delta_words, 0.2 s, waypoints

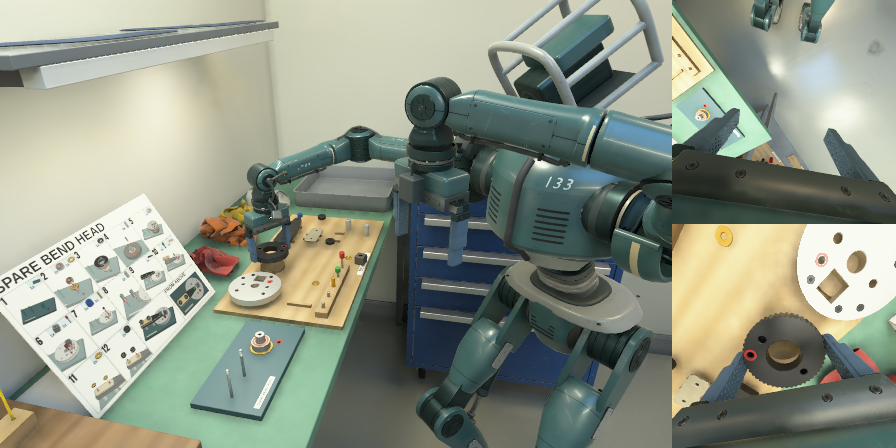R -199 595 1099, 0 100 -1, -77 0 -64, 95. L 126 335 633, 0 100 0, 53 0 -85, 110. Base. Camera 662, -2 43 90, 100 4 0

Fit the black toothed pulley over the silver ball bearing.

R right 3 up 34 near 35 tipaway 0 close 10 L right 0 B499500500
